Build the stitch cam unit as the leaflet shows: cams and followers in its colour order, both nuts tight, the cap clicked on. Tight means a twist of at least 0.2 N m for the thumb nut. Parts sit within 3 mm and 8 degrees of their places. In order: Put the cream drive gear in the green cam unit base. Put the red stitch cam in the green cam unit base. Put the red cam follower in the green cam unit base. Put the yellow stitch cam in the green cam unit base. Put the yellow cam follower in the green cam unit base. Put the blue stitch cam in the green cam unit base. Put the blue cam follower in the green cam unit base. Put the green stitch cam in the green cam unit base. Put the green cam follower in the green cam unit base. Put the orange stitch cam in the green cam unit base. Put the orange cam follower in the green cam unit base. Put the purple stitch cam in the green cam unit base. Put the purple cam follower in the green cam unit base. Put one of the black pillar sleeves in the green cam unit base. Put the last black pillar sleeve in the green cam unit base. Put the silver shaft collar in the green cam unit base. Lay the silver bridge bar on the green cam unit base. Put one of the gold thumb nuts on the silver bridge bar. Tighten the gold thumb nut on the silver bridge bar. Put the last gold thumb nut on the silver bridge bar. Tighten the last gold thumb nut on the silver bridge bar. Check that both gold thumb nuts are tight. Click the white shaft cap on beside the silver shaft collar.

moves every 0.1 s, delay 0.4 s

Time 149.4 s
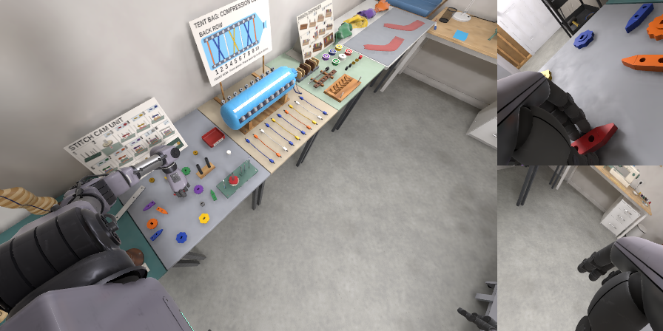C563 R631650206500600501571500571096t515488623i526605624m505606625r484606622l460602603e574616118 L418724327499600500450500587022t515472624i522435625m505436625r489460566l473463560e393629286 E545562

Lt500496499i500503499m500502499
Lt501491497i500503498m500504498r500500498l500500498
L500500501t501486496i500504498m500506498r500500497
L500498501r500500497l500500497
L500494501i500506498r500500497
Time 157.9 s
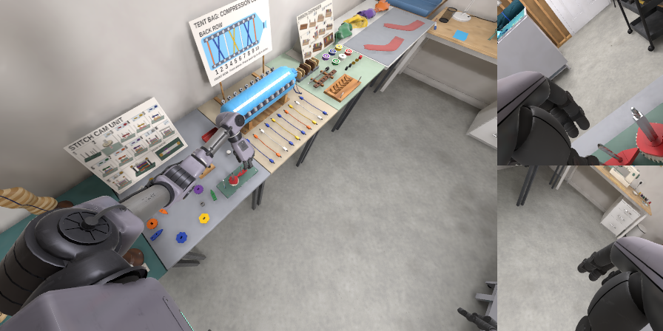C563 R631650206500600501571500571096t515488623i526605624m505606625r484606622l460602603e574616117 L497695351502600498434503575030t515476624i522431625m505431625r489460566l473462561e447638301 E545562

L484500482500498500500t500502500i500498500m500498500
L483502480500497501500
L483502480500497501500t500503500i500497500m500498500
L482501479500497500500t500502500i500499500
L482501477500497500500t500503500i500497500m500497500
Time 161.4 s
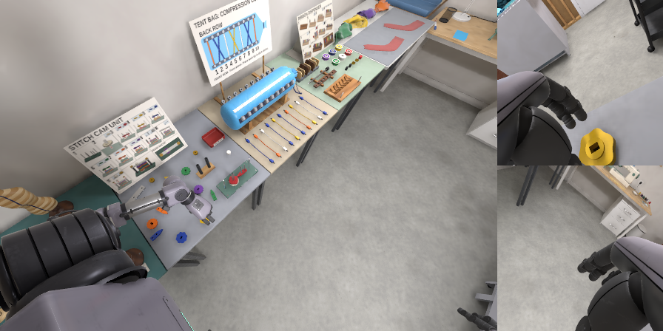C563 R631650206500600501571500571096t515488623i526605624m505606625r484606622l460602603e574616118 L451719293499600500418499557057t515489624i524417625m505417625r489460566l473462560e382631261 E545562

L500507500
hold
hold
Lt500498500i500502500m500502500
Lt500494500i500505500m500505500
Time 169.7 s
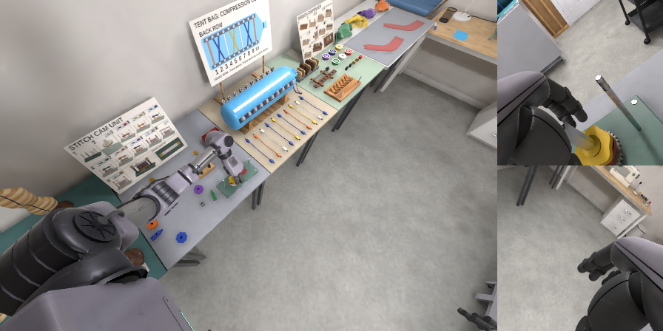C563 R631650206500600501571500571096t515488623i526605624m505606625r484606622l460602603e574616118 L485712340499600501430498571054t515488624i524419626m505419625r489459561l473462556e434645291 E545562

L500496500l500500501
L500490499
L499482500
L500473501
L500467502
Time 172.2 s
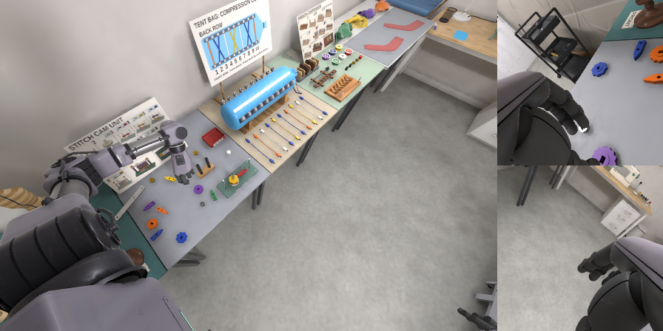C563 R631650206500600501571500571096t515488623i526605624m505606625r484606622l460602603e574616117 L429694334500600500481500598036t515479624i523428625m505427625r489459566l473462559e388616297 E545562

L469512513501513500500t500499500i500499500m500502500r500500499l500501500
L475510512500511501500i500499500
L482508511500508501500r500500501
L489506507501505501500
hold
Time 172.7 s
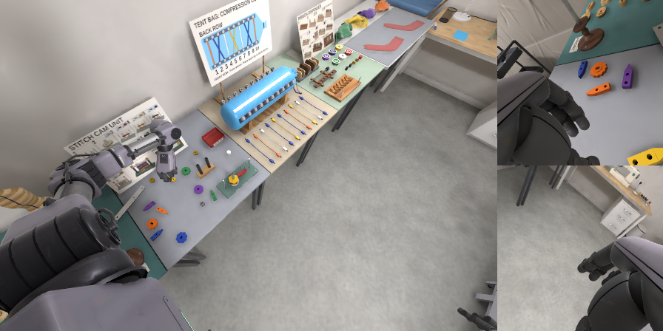C563 R631650206500600501571500571096t515488623i526605624m505606625r484606622l460602603e574616118 L408700340500600500512499599029t515475624i522431625m505431625r489460565l473463559e390619296 E545562

hold
L501500500500500500500
hold
hold
R500502500 L500502500
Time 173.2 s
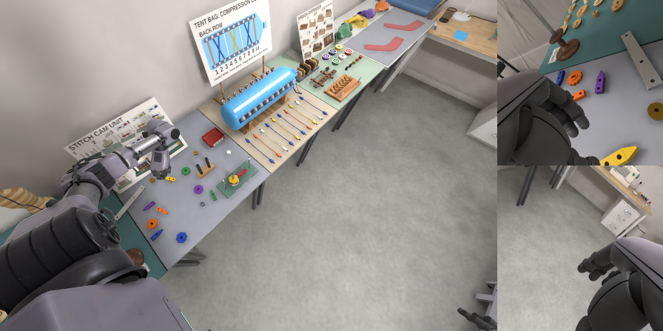C563 R631650206500600501571500571096t515488623i526605624m505606625r484606622l460602603e574616118 L402702343500600501520499598031t515477625i523430625m505430625r489460566l473463560e393622296 E545562

R500509500e500509500 L500509500e500509500
R500518500e500517500 L500518500e500518500
R500525500e499525501 L500525500e501525500
R500526500e498528502 L500526500e503526499
R500525500e498526502 L500525500e503525499
R500521500e500521500 L500521500e500521500
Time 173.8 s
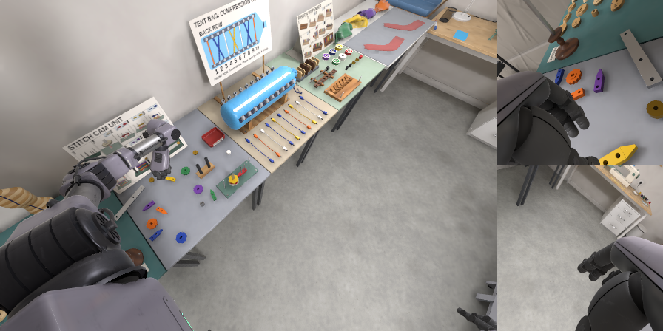C563 R631653206500600501571500571096t515488623i526605624m505606625r484606622l460602603e574619118 L403705343500600501520499598031t515477625i523430625m505430625r489460566l473463560e394625296 E545562

R500513500e504512497 L500513500e495514501
hold
hold
hold
hold
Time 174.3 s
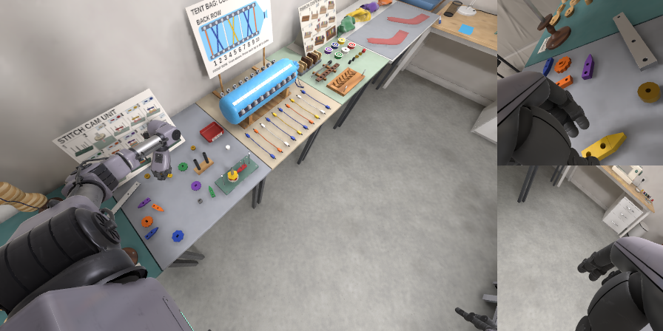C562 R627649211500600501571500570096t515488623i526605624m505606625r484606622l460602603e569616123 L399702349500600501520499598031t515477625i523430625m505430625r489460566l473463560e390622302 E545562

hold
L500502500
L500505500
L500508500
L500508500
L500509500
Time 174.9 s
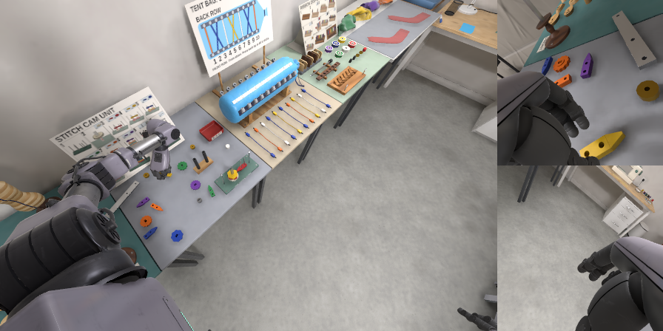C562 R626651216500600501571500571096t515488623i526605624m505606625r484606622l460602603e569617127 L398703353500600501520499598031t515477625i523430625m505430625r489460566l473463560e389623306 E545562

L500509501500501500500
L500508501
L500506501
hold
hold
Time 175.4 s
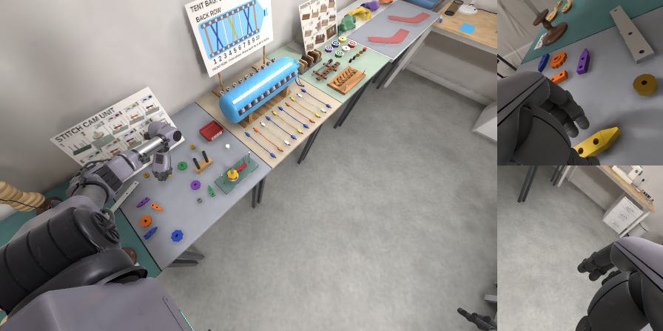C562 R626651216500600500571500571096t515488623i526605624m505606625r484606622l460602603e569617127 L398708353500600500520500598031t515477625i523430625m505430625r489460566l473463560e393627306 E545562

hold
Lt500495500i500503500m500503500
Lt500494500i500504500m500505500
Lt500494500i500504500m500505500
Lt500495500i500504500m500505500
Lt500495500i500504500m500505500
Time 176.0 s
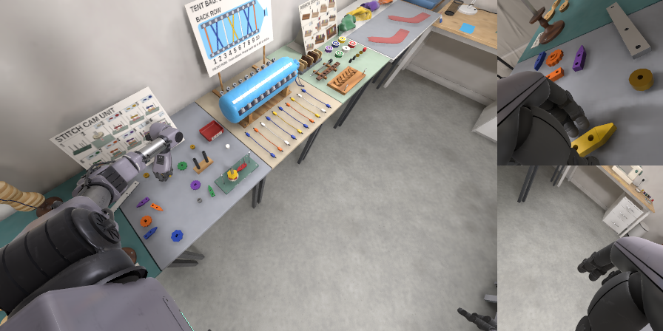C562 R626651216500600501571500571096t515488623i526605624m505606625r484606622l460602603e569617127 L398709354500600500521500598030t515476625i522430625m505431625r489460566l473463560e394628306 E545562

Lt500495500i500504500m500505500
Lt500499500i500504500m500501500
Lt500498499i500501500m500501499
Lt500493498i500502500m500503499r500500499l500499499
Lt501488497i500503499m500505498r500500497l500500498
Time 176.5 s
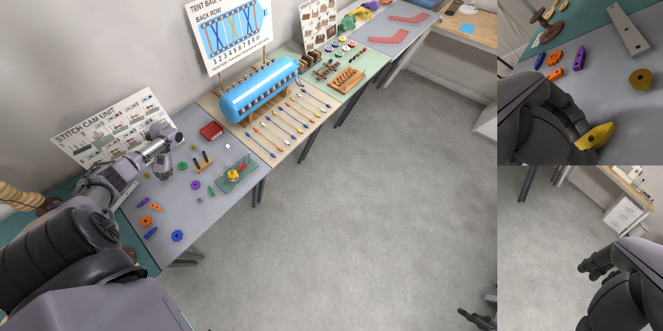C562 R626651216500600501571500571096t515488623i526605624m505606625r484606622l460602603e569617127 L398709354500600500521500598016t515468625i522436625m505438626r489460566l473463560e394628306 E545562

Lt501487496i500505498m500506498l500500497
Lr500500497
Li500506498m500507497r500500497l500500498
Ll500500498
Lr500500497l500500498
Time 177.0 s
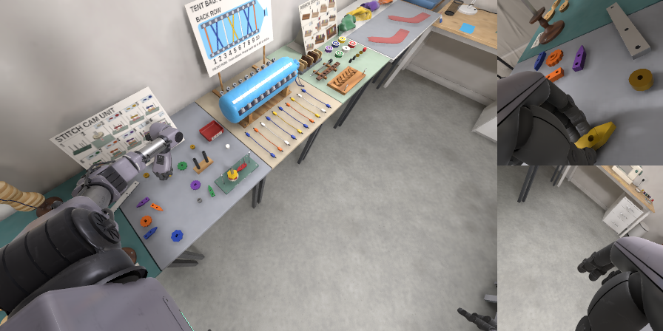C562 R626651216500600501571500571096t515488623i526605624m505606625r484606622l460602603e569617127 L398709354500600501521500598014t515467625i522437626m505438626r489460564l473463558e394628306 E545562

hold
Lr500499497l500499498
hold
hold
Lr500499498l500499498
hold
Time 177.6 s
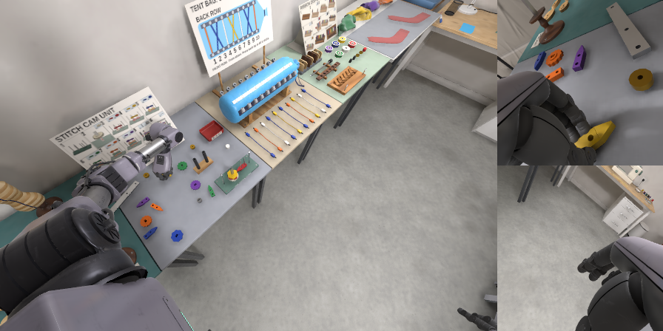C562 R626651216500600501571500571096t515488623i526605624m505606625r484606622l460602603e569617127 L398709354500600500521500598013t515466624i522437625m505439625r489460559l473463554e394628306 E545562

hold
L500495500
L500489499r500499500l500499499
L499485500
L500486500
L501491500
hold
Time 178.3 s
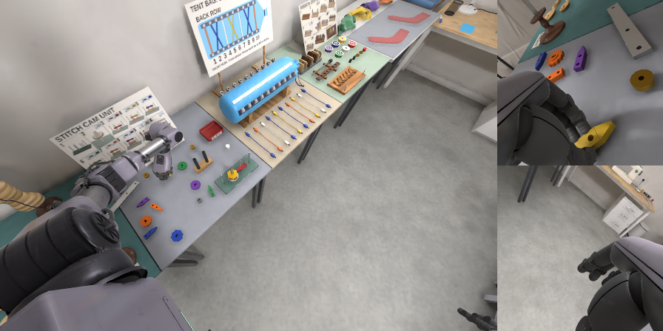C562 R626650216500600501571500571096t515488623i526605624m505606625r484606622l460602603e569617127 L398707354500600501521499598013t515466624i522437625m505439625r488458556l472461551e392627306 E545562

hold
hold
R500498500 L500498500
R500491500e500492500 L500491500e500491500
R500482500e500483501 L499482500e500482500
R500475501e500476500 L499475501e499475500
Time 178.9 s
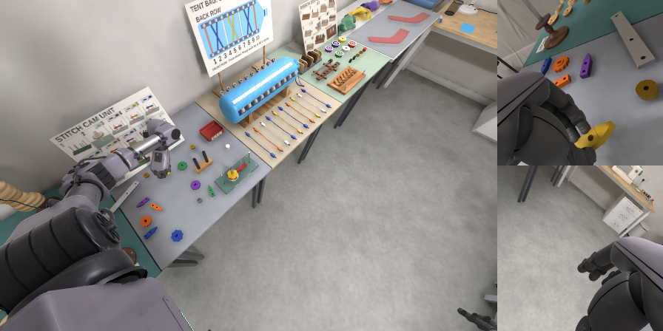C562 R626651216500600501571500571096t515488623i526605624m505606625r484606622l460602603e569617127 L398703354500600501521499598013t515466624i522437625m505439625r488457556l472460550e389623306 E545562

R500474500e502472498 L500474500e497474500
R500475500e502473498 L500475500e497475500
R500480500e499479500 L501479500e501480500
R500488500e496489503 L500487500e505487499
hold
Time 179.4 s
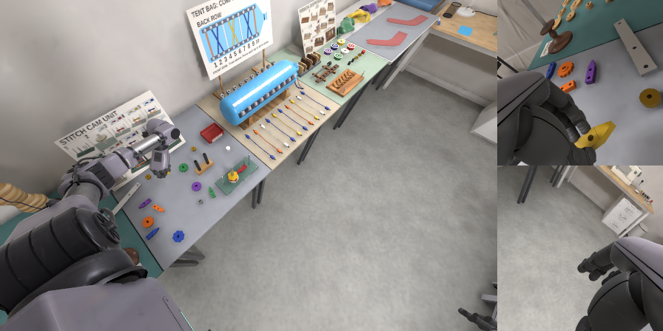C562 R630642209500600501571500571096t515488623i526605624m505606625r484606622l460602603e575607120 L402695346500600501520499598013t515466624i522437625m505439625r488457556l472460550e392613299 E545562

hold
hold
hold
hold
L506498497500497500500
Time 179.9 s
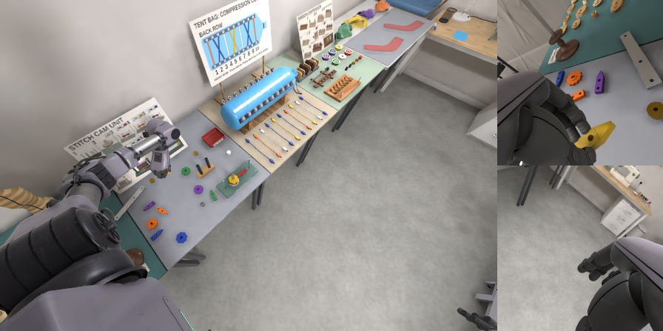C563 R631650206500600501571500571096t515488623i526605624m505606625r484606622l460602603e574616118 L403703344500600500520500598013t515466624i522437625m505439625r488457556l472460550e394622296 E545562

L512497494500494500500
L520494491500490501500
L526492488500487500500
L529490486500485500500
L531490485500485499500
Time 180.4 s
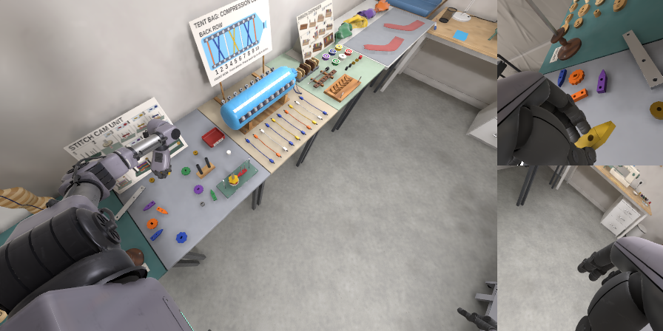C563 R631650206500600501571500571096t515488623i526605624m505606625r484606622l460602603e574617118 L405702343500600501517499599013t515466624i522437625m505439625r488457556l472460550e393622296 E545562

L534490487499484499500
L537489489499484499500
L541488490500483499500
L542489490500483500500
L542489492499483500500
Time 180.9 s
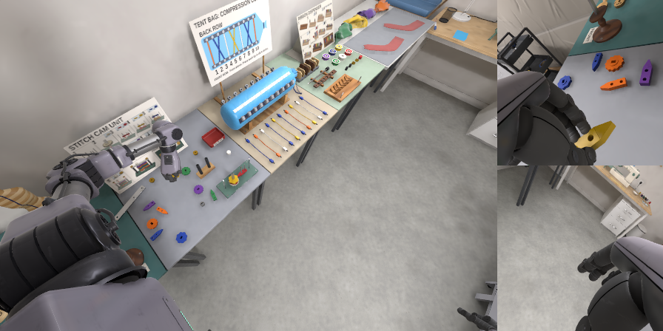C563 R631650206500600501571500571096t515488623i526605624m505606625r484606622l460602603e574617118 L418698336499600501495499600013t515466624i522437625m505439625r488457556l472460550e388617296 E545562

L544489493499482499500
L543489493500483499500
L541491493500484499500
L539493499500487499500
L535495507500490499500
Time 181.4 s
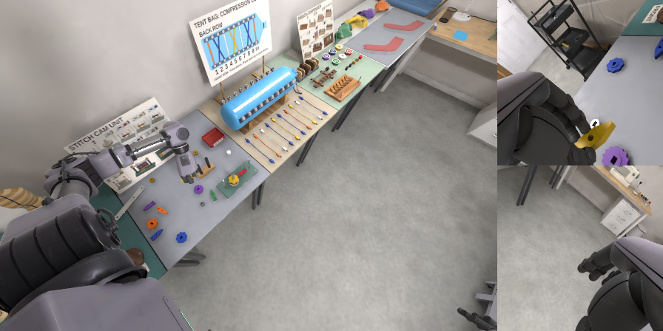C563 R631650206500600500571500571096t515488623i526605624m505606625r484606622l460602603e574617118 L439692332498600500465499594013t515466624i522437625m505439625r488457556l472460550e388616296 E545562

L531497514500493500500
L529498519500495500500
L528499520500496500500
L528500521501496500500
L529501521501496500500
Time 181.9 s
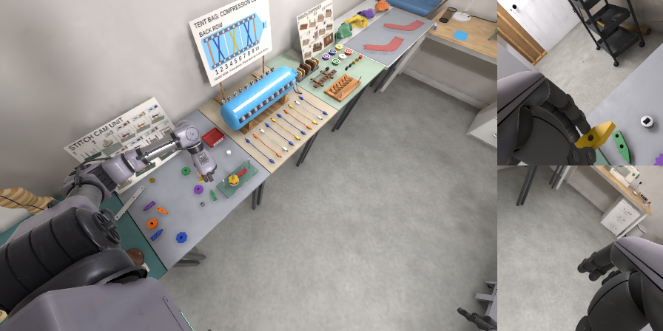C563 R631650206500600500571500571096t515488623i526605624m505606625r484606622l460602603e574617118 L458688332499600500444500583013t515466624i522437625m505439625r488457556l472460550e394623295 E545562

L530501522501496500500
L530500521500496500500
L531500521500496500500
L533502517
L534504511501499500500
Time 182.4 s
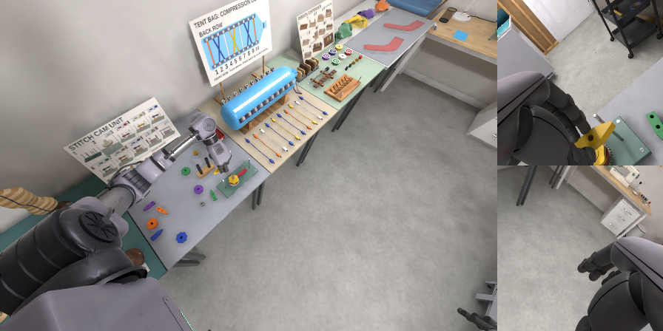C563 R631650206500600500571500571096t515488623i526605624m505606625r484606622l460602603e574617118 L473688342499600500438500579013t515466624i522437625m505439625r488457556l472460550e414635297 E545562

L534506506
L529508503
L518512502
L508515500
R499500500 L501514500
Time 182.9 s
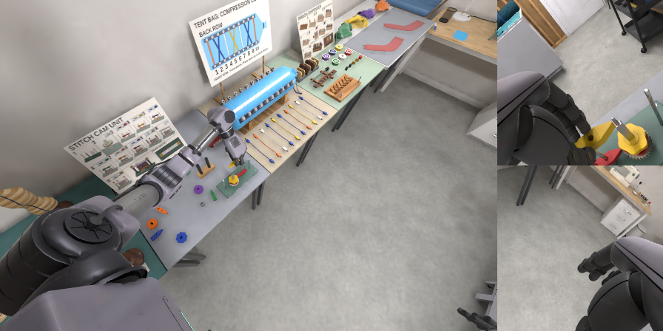C563 R631650206500600500571500571096t515488623i526605624m505606625r484606622l460602603e574617118 L490690351500600499435500576013t515466624i522437625m505439625r488457556l472460550e437638301 E545562

L500510500
hold
hold
L500500500
Lt501490497i499507498
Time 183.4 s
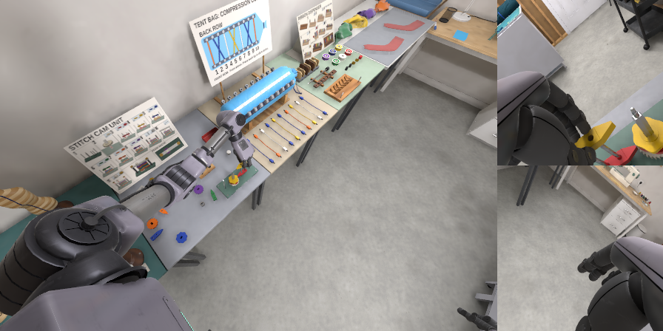C563 R631650206500600500571500571096t515488623i526605624m505606625r484606622l460602603e574617118 L496696351499600500435500576013t515466624i522437625m505439625r488457556l472460550e448638301 E545562

hold
L500501500
L500503500499501500500
L500504500
L500505501
L500506500
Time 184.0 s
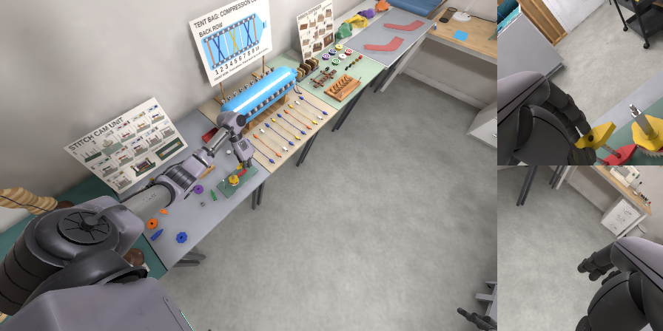C563 R631650206500600501571500571096t515488623i526605624m505606625r484606622l460602603e574616118 L496697351500600500435500576013t515467624i522438625m505439625r488457556l472460550e448638301 E545562

L500506500
L500506500
L500507501
L500508500
L500508500
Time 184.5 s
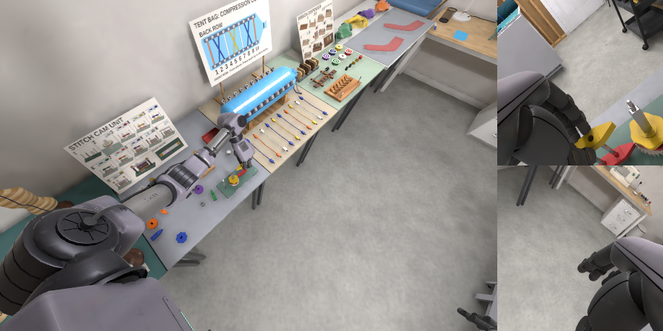C563 R631650206500600501571500571096t515488623i526605624m505606625r484606622l460602603e574616118 L496699351500600499435500576013t515467624i522438625m505439625r488457556l472460550e450638302 E545562

L500508500
L501507500
L501505500
hold
hold
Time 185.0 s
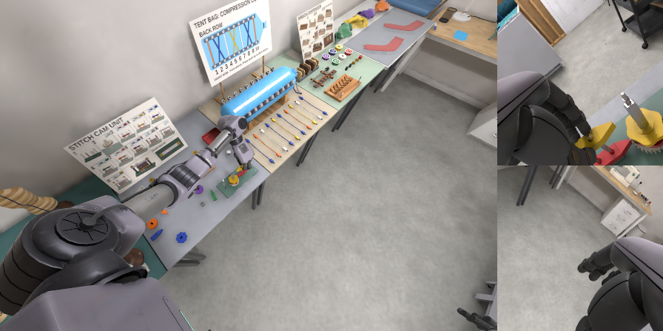C563 R631650206500600501571500571096t515488623i526605624m505606625r484606622l460602603e574616118 L496703351500600499435500576013t515467624i522438625m505439625r488457556l472460550e451637302 E545562

hold
Lt500494499i500503499m500503499
Lt499500500i500500501m500501500
Lt500501500i500499500m500499500
hold
Lt500500499i500499499m500499499
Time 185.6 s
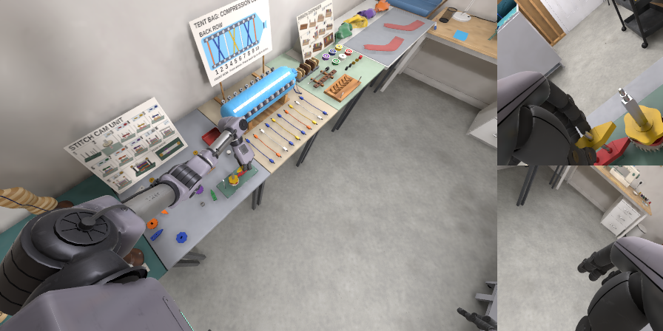C563 R631650206500600501571500571096t515488623i526605624m505606625r484606622l460602603e574616118 L496705351499600499435500576013t515467624i522438625m505439625r488457556l472460550e452637302 E545562

Lt500501500i500498500m500498500
Lt500505500i500495500m500495500
Lt500506500i500495500m500495500r500502504l500501504
Li500497500m500496500r500503506
Lr500503507l500501504
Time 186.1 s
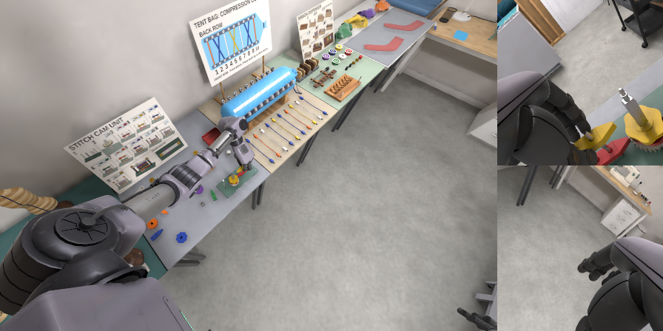C563 R631650206500600501571500571096t515488623i526605624m505606625r484606622l460602603e574616118 L496705351500600499435500576017t515469624i522436625m505437625r488457556l472460550e452637302 E545562

Lr500501506l500501505
hold
Ll500501504
hold
hold
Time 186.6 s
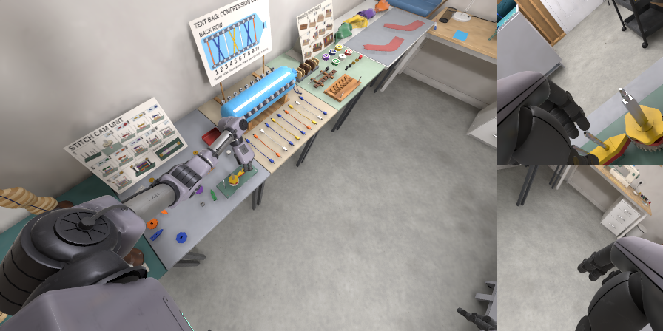C563 R631650206500600501571500571096t515488623i526605624m505606625r484606622l460602603e574616118 L496705351500600499435500576028t515475624i522432625m505432625r489460564l473462556e452637302 E545562

R500498500 L500498500
R500493500e500492500 L500493500e501493500
R500487500e500488500 L500488500e501487500
R500488500e499488501 L500488501e501486501
L500494500
R500499500
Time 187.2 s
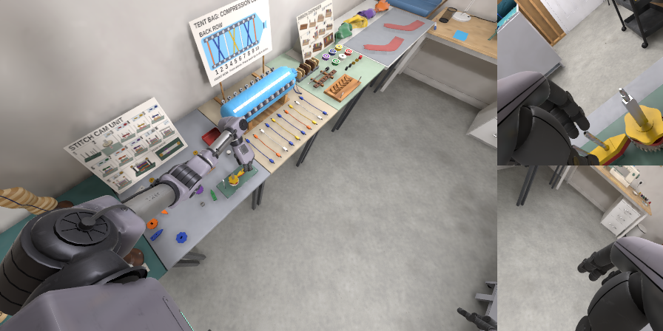C563 R631650206500600501571500571096t515488623i526605624m505606625r484606622l460602603e574616117 L496704351500600499435500576028t515475624i522432625m505432625r489460566l473463560e452637302 E545562

hold
hold
hold
L500495500
L500489500t500501500i500499500m500499500
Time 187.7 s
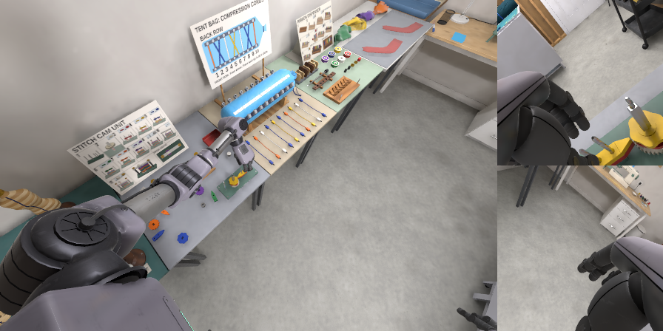C562 R630646213500600501570500571096t515488623i526605624m505606625r484606622l460602603e574612124 L494701357500600499435500576028t515475624i522432625m505432625r489460566l473463560e451633308 E545562

L500481500
L499477500i500498500m500498500
L498476498t500501500i500499500
L496480496t500502500i500499500m500498500
L492487492i500499500
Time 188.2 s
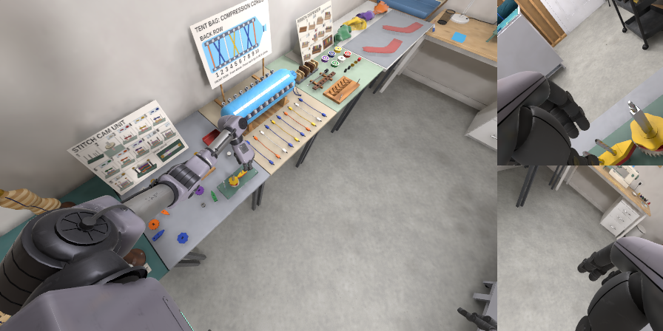C562 R630645213500600501570500571096t515488623i526605624m505606625r484606622l460602603e574612124 L494698357499600499435500576029t515475624i522431625m505431625r489460566l473463560e450633307 E545562

L487495488500499500500t500502500i500498500
L484499485500498500500m500499500
L483501483499498500500t500502500i500498500m500498500
L482501482499498500500
L481501481500498500500t500502500i500498500m500498500
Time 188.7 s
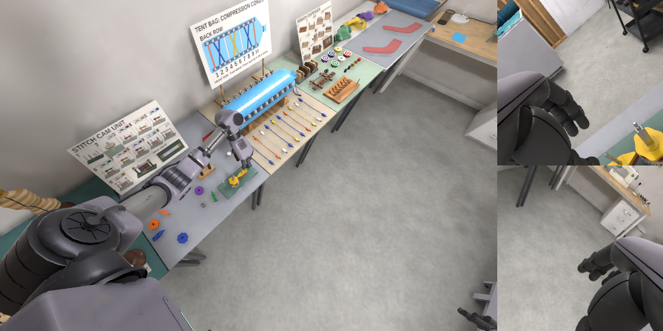C562 R630645213500600501570500571096t515488623i526605624m505606625r484606622l460602603e574612124 L491688354499600500435500576034t515477624i523429625m505429625r489460566l473463560e440636305 E545562

L481500480500498500500
L480500480500497500500t500502500m500498500
L479500479t500502500i500499500
L478500479500498500500i500498500
L478500479500498499500t500502500m500498500
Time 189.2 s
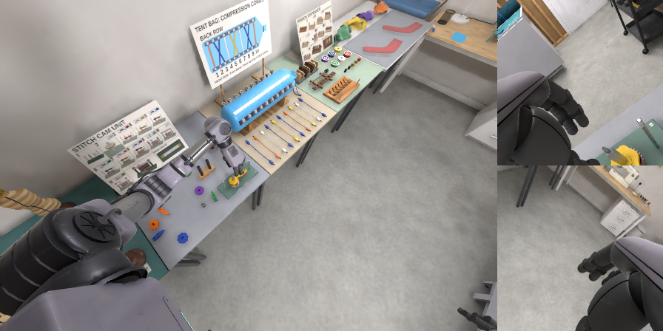C562 R630645213500600501570500571096t515488623i526605624m505606625r484606622l460602603e574612124 L482688345499600500432499573038t515480624i523426625m505426625r489460566l473463560e423637299 E545562

L478500480499497499500
L478501480499498500500t500502500i500498500m500498500
L480501480500498500500t500502500
L481503480500498500500t500502500i500498500m500498500
L481505479500497500500
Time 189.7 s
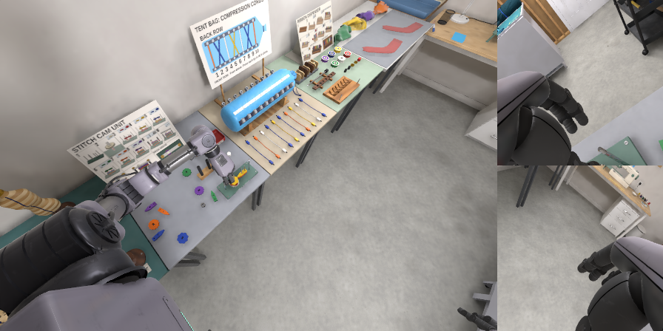C562 R630645213500600501570500571096t515488623i526605624m505606625r484606622l460602603e574612124 L471688334499600500429499570043t515482624i523424625m505424625r489460566l473463560e403632295 E545562

L482508479499496500500t500502500i500498500m500498500
L482509479499496499500
L482509481500497499500t500502500i500498500m500498500
L481509481500497500500m500499500
L481510480500496500500t500502500i500498500m500498500
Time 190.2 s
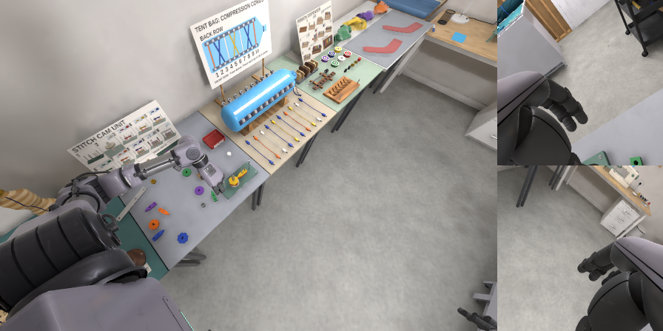C562 R630645213500600501570500571096t515488623i526605624m505606625r484606622l460602603e574612124 L462689325499600501426499567048t515484624i523422625m505421625r489460566l473463560e389623293 E545562

L480510480500496500500m500499500
L479511479500496500500t500502500i500498500m500498500
L479510478500496500500m500499500
L479511476500496500500t500502500m500499500
L479512475500496500500i500499500m500499500
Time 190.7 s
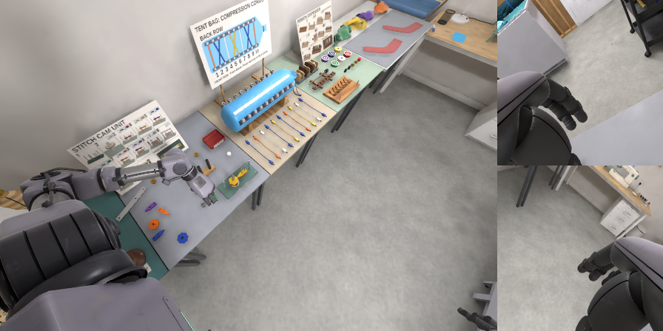C562 R630645213500600501570500571096t515488623i526605624m505606625r484606622l460602603e574612124 L453694314499600500422499562053t515487624i524419625m505419625r489460566l473463560e378611291 E545562

L480514472499495500500
L480515469500495500500
L479516468500495500500
L478517468500495500500
L478516470500495500500
